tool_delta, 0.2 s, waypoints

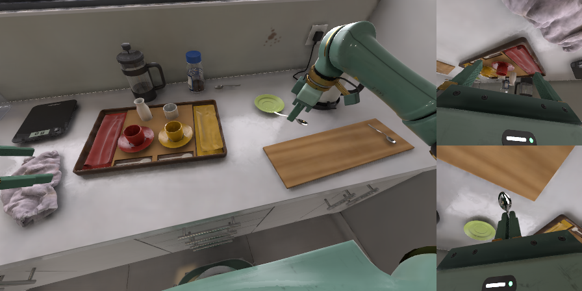R 235 338 382, -13 99 10, -58 0 -81, 4. L -431 321 195, 39 77 51, -79 0 61, 109. Base. Head -12 52. Camera 452, 0 79 62, 100 0 0

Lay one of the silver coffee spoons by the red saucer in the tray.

R464537507498499490496 L500500500500500500500 B500500500 E500500
